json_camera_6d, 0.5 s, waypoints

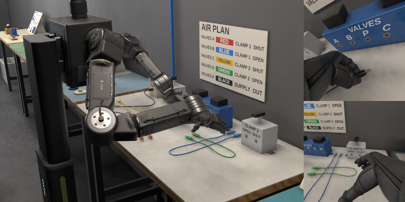R 195 96 1370, -16 54 83, 95 -14 27, 81, tips 13 -10 103, 18 89 104, 3 90 105, -11 90 102, -24 88 86. L 130 82 1798, 13 99 8, -51 14 -85, 7, tips 12 -30 104, 20 -50 106, 6 -49 105, -8 -34 50, -18 -33 45. Base. Camera 688, -5 -95 -32
{"right": {"position": [0.195, 0.096, 1.370], "rotation": [-0.260, -0.832, 0.489, 0.952, -0.137, 0.274], "gripper": 0.081, "thumb": [0.013, -0.010, 0.103], "index": [0.018, 0.089, 0.104], "middle": [0.003, 0.090, 0.105], "ring": [-0.011, 0.090, 0.102], "little": [-0.024, 0.088, 0.086]}, "left": {"position": [0.130, 0.082, 1.798], "rotation": [0.850, -0.069, -0.522, -0.510, 0.138, -0.849], "gripper": 0.007, "thumb": [0.012, -0.030, 0.104], "index": [0.020, -0.050, 0.106], "middle": [0.006, -0.049, 0.105], "ring": [-0.008, -0.034, 0.050], "little": [-0.018, -0.033, 0.045]}, "base": [0.000, 0.000, 0.000]}

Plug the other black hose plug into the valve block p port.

{"right": {"position": [0.195, 0.096, 1.370], "rotation": [-0.256, -0.833, 0.491, 0.954, -0.136, 0.267], "gripper": 0.081, "thumb": [0.013, -0.010, 0.103], "index": [0.018, 0.089, 0.104], "middle": [0.003, 0.090, 0.105], "ring": [-0.011, 0.090, 0.102], "little": [-0.024, 0.088, 0.086]}, "left": {"position": [0.131, 0.063, 1.790], "rotation": [0.925, -0.284, -0.253, -0.299, -0.131, -0.945], "gripper": 0.000, "thumb": [0.015, -0.048, 0.097], "index": [0.018, -0.039, 0.102], "middle": [0.005, -0.041, 0.101], "ring": [-0.008, -0.035, 0.047], "little": [-0.018, -0.034, 0.043]}, "base": [0.001, 0.000, 0.000]}
